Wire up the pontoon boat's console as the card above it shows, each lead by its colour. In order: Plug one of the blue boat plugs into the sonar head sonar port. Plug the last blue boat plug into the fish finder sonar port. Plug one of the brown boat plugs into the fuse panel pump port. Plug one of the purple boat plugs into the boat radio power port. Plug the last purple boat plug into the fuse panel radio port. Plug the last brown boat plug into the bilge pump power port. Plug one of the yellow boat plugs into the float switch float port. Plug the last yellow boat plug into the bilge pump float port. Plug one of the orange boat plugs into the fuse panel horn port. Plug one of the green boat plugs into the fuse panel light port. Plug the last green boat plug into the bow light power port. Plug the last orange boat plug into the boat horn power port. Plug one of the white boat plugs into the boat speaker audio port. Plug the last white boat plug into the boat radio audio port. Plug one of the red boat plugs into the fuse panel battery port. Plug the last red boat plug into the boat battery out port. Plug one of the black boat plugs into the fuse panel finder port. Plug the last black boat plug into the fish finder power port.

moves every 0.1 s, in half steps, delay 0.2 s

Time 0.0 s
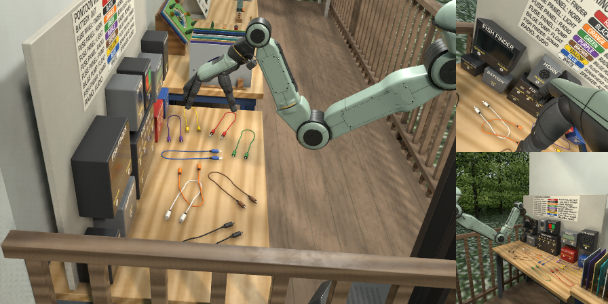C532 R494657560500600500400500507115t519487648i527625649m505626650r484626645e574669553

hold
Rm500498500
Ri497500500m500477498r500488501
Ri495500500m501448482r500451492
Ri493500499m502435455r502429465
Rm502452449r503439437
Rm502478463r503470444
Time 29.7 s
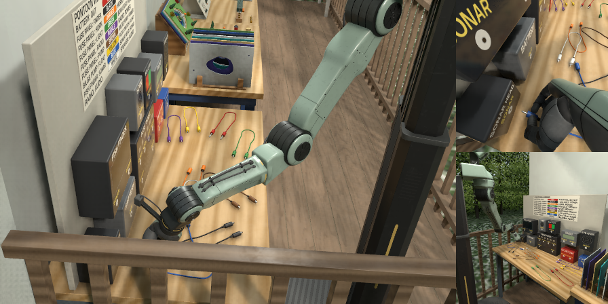C532 R451729467448576460505550587000t522545629i524572631m508554576r486551567e550658513

hold
R492500498499498494500
R482502496499494489500
R476500498499492489500
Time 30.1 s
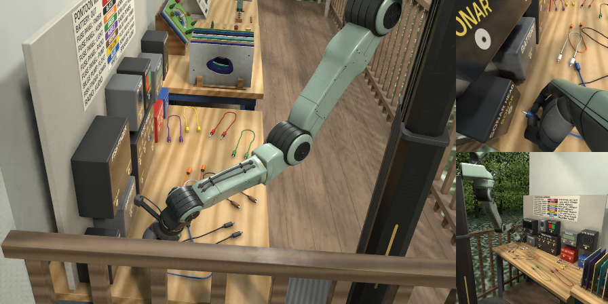C532 R451730467449576460505549587000t522545629i524572631m508554576r486552567e550658513

R479500500499492489500
R485496502
R489496501
R491500500
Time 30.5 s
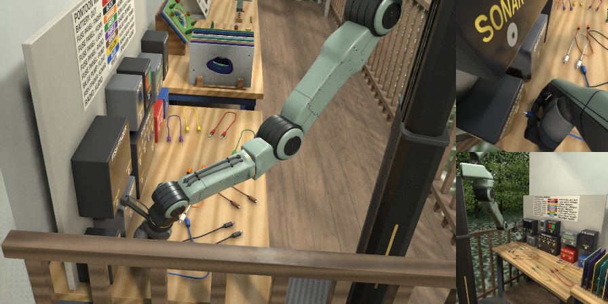C532 R446730466458579456505550586000t522545629i524572631m508554576r486552567e543653512

R491498500
R492498502
R492496502
R492492502
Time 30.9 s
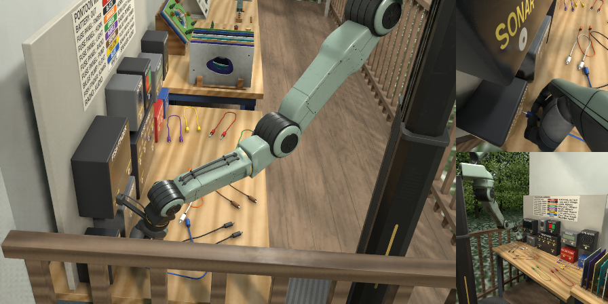C532 R444730466458579456505550586000t522545629i524572631m508554576r486552567e540651511

R492492502
R491494500
hold
hold
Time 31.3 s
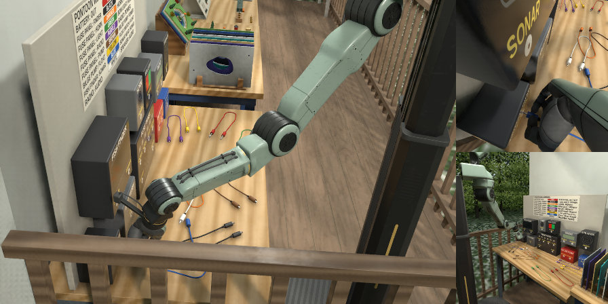C532 R443729467458580456505550586000t521545629i524572631m508554576r486552567e539650511

hold
hold
R497496499500504504500t503511494i502490494r500500501
R497496499500510509500t504517491i503484491m500500501
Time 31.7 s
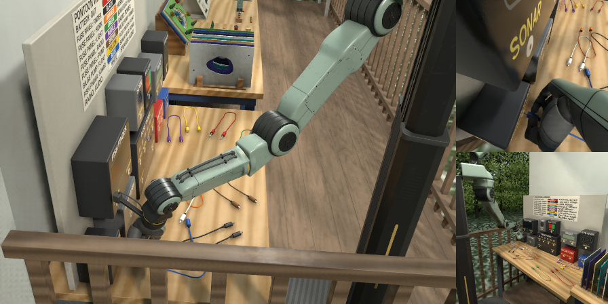C532 R443729467458580456505550586000t521545629i524572631m508554576r486552567e539649511

R498496501500510509500t505520489i504482489
R497496502501506506500t505520488
R492498502i504481489m500500499
R488500502t504520488r500500499
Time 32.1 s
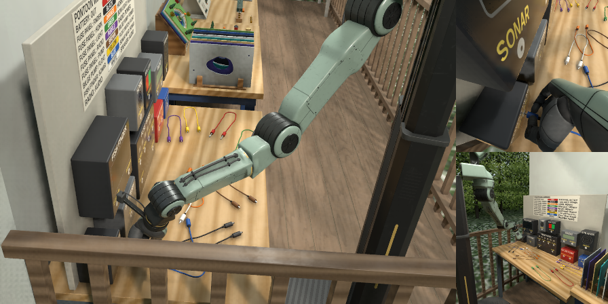C532 R443728467451577459507550586000t521546629i524572630m508554577r486552568e540650510

R486498503
R484496504
R483496503498502501500
R480496502
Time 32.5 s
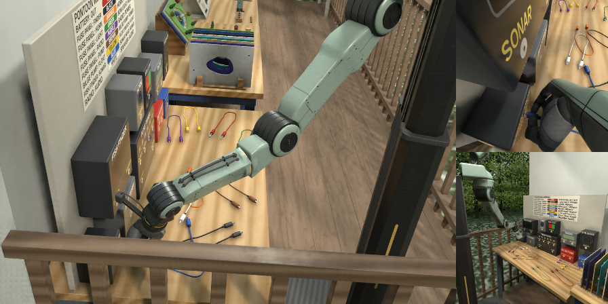C532 R441728467451577460507550587000t521546629i524572631m508554576r486552567e539649510

R480496502
R481496504
hold
hold
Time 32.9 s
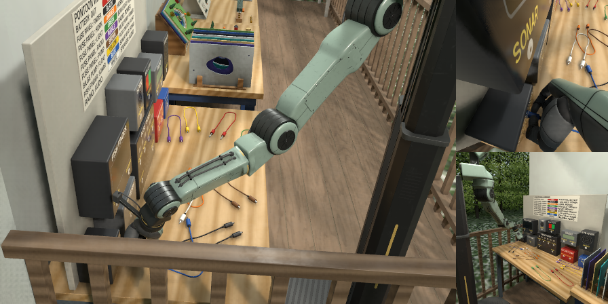C532 R440728467451577460508550586000t520547628i524573631m508554576r486552567e537647509

R492496502
R497496502t505514492i503485491
R499496503t502505498i501495498
R498496504t500499500i500501500
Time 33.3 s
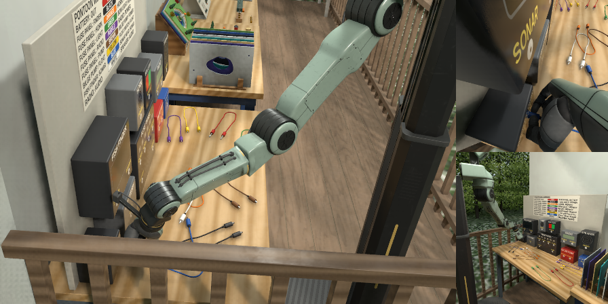C532 R440728467450577460508550586000t519547628i524573631m508554576r486552567e537647509

hold
Rt500499500i500501500
Rt500499500i500502500
Rt500497500i499504500
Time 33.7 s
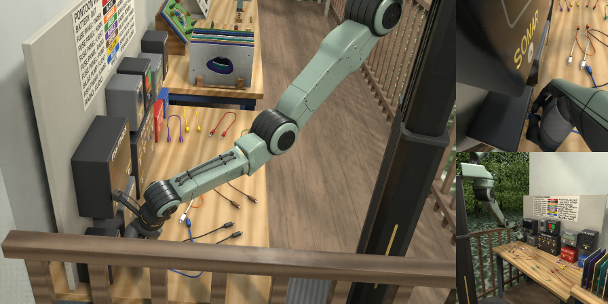C532 R439728467450577460508550586000t519545629i524573631m508554576r486552567e538648509

R501500497t501490501i499507500m500499504r500499504
Rt502490500i499505499m500498508r500499506
R501500502t503493500i500501499m500498509r500499506
R504498502m500499508r500499507
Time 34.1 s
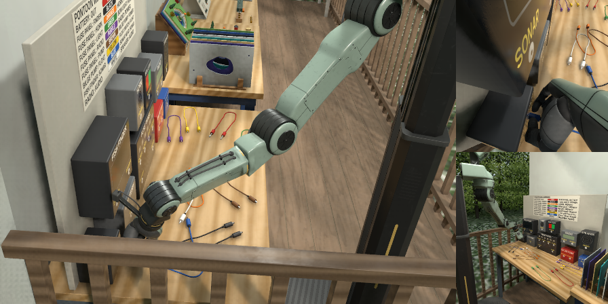C532 R439728467450577460508550586007t519539629i523579631m508553578r486551569e537647509

R519492505t501496500i500502500m500500506r500499506
R537484509t500493500i499506500r500498505
R557480518504502500500m500501503r500499503
R568476526509508500500
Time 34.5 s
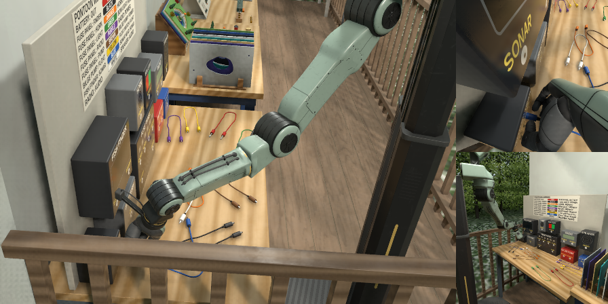C532 R442727468450577460508550586013t522533629i523580630m508552588r487550577e540650510

R579480538513514499500
R586486550518520499500
R585492560522522499500
R581494565524522498500
